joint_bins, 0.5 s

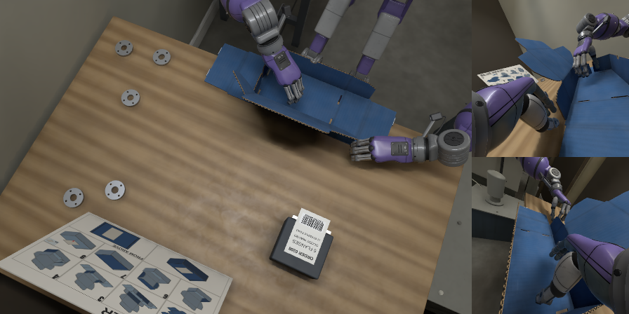R joints 69 44 -42 116 71 -72 -12, 458 -83 846, -4 5 -100, 43 90 3, 80, tips 15 -1 125, 21 94 125, 4 94 125, -13 94 122. L joints 67 57 -46 91 123 -45 -56, 531 170 840, 6 -51 -86, -53 71 -46, 11, tips 15 -30 125, 21 -57 126, 4 -57 126, -12 -58 122. Torso joints 369. Base. Camera 963 47 1792, -25 -15 -96, -49 87 -1

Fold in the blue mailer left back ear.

123 127 126 124 124 133 124 212 128 128 128 128 128 128 128 128 128 128 128 128 125 120 129 124 130 132 128 1 128 120 128 128 130 127 128 131 128 128 131 127 128 128 128 128
